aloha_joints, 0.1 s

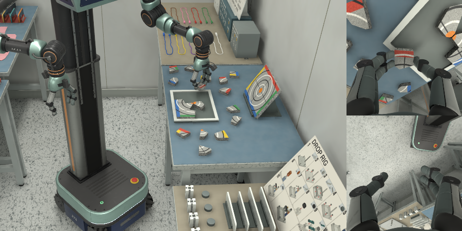R joints -39 53 137 40 -84 -65, 236 -321 164, 0 2 -100, -19 98 2, 70, tips 0 -44 146, 12 43 147, -12 43 147. L joints -5 16 97 16 -93 93, 392 328 60, 0 1 -100, 1 -100 -1, 37, tips 0 27 146, 12 -26 147, -12 -26 147. Torso joints 929. Base. Camera 1446 -1023 1111, -54 60 -59, 73 69 4
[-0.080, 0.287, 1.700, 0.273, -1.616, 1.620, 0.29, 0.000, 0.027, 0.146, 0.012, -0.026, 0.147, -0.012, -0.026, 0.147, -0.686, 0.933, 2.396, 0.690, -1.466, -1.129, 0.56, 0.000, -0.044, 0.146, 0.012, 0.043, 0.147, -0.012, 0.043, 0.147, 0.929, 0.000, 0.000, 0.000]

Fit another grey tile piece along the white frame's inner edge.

[0.064, 0.179, 1.565, 0.159, -1.635, 2.009, 0.17, 0.000, 0.016, 0.143, 0.012, -0.018, 0.145, -0.012, -0.017, 0.145, -0.686, 0.934, 2.395, 0.691, -1.465, -1.129, 0.56, 0.000, -0.044, 0.146, 0.012, 0.043, 0.147, -0.012, 0.043, 0.147, 0.929, 0.000, 0.000, 0.000]
